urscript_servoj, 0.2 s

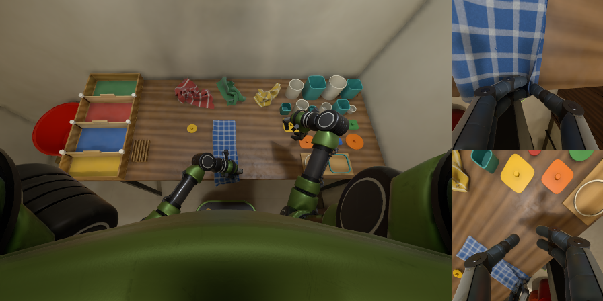R joints 22 -7 122 39 -87 120, 458 -289 183, 14 0 -99, -71 -70 -10, 26, tips 0 -22 146, 12 21 147, -12 21 147. L joints -31 -18 102 53 -62 104, 304 -36 27, 0 -26 -97, 0 -97 26, 4, tips 0 11 144, 12 -10 146, -12 -9 145. Torso joints 726. Base. Head 0 69. Camera 88 -1 905, 36 0 -93, 0 -100 0
servoj([0.3765, -0.1286, 2.1235, 0.6748, -1.5261, 2.0897]) # right
rq_move(203) # right
set_thumb([0.000, -0.022, 0.146]) # right
set_index([0.012, 0.021, 0.147]) # right
set_middle([-0.012, 0.021, 0.147]) # right
servoj([-0.5339, -0.3084, 1.7720, 0.9260, -1.0735, 1.8065]) # left
rq_move(248) # left
set_thumb([0.000, 0.011, 0.144]) # left
set_index([0.012, -0.010, 0.146]) # left
set_middle([-0.012, -0.009, 0.145]) # left
set_torso([0.726])
set_base([0.000, 0.000, 0.0000])
set_head([0.0001, 1.2004])

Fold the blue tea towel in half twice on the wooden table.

rq_move(255) # left
set_thumb([0.000, 0.008, 0.143]) # left
set_index([0.012, -0.005, 0.145]) # left
set_middle([-0.012, -0.005, 0.145]) # left
set_base([0.000, 0.000, -0.0001])
set_head([0.0002, 1.1989])
